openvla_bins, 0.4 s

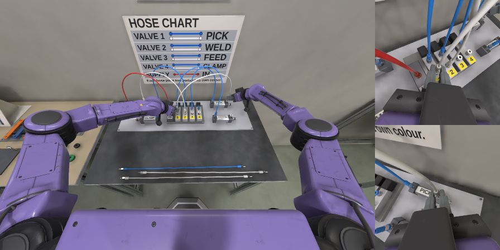R 288 -188 848, -37 -10 92, 86 -42 30, 13. L -71 -98 777, 45 -5 89, 78 51 -37, 13. Base. Head 0 54. Camera 684, 0 -58 -81

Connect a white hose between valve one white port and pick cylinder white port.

128 133 133 128 129 127 0 128 132 132 128 129 129 0 128 128 128 128 128
